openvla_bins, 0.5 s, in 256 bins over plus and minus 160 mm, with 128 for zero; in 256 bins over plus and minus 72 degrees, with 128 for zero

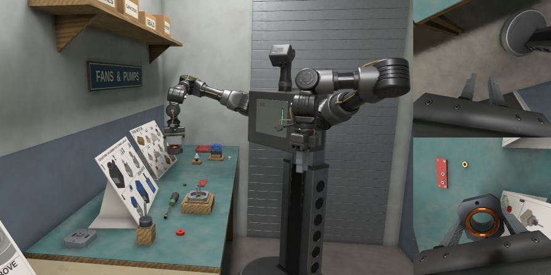R -173 61 1730, 0 98 18, -97 5 -24, 80. L 320 102 1084, 0 98 18, 65 -14 74, 27. Base. Camera 1344, 0 -98 -19

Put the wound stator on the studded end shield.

162 147 28 128 140 131 162 128 128 128 128 128 128 62 128 128 128
